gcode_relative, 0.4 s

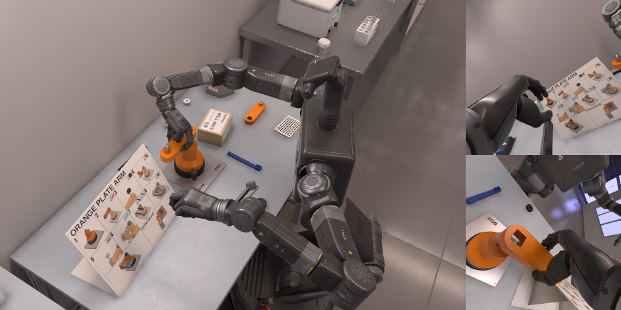R 510 -36 209, 10 25 -96, -93 36 0, 48, tips 16 13 124, 24 76 125, 6 76 125, -10 43 56, -22 41 51. L 401 370 372, 51 -14 -85, -82 22 -53, 30, tips 15 -24 124, 24 -69 126, 6 -69 125, -10 -40 66, -22 -40 59. Base. Camera 222 1128 1423, 5 -69 -73, -99 -14 7

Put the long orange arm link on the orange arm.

T1 G91 G1 X-1.7 Y-1.4 Z-15.5 A3.8 B-1.6 C0.4 S33.4
T2 G91 G1 X-0.1 Y-0.4 Z0.1
